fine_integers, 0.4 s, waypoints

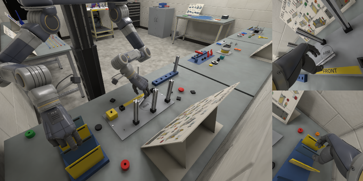R 553 -320 158, -1 0 -100, 100 0 -1, 34, tips 15 22 124, 23 71 126, 6 71 125, -10 40 66, -21 40 59. L 450 89 73, -9 25 -96, -94 -34 0, 39, tips 15 -19 125, 23 -74 126, 6 -74 125, -10 -40 66, -21 -39 59. Base. Camera 875 -306 568, -60 50 -63, 64 77 0
55272,-32030,15781,-22173,-22169,39,3379,1484,2239,12410,2321,7121,12552,597,7115,12539,-988,4042,6606,-2110,3953,5897,44951,8942,7305,-24337,17062,3262,3943,1526,-1947,12461,2348,-7384,12561,606,-7396,12541,-967,-4033,6585,-2142,-3863,5931,0,0,0

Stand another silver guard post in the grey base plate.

55270,-32008,15789,-22170,-22168,36,3421,1495,2239,12411,2312,7189,12552,599,7121,12537,-990,4041,6617,-2084,3956,5903,45026,9083,6505,-24382,17040,3254,3947,1523,-1970,12460,2344,-7378,12564,605,-7412,12546,-1042,-4022,6543,-2112,-3875,5868,-25,6,0
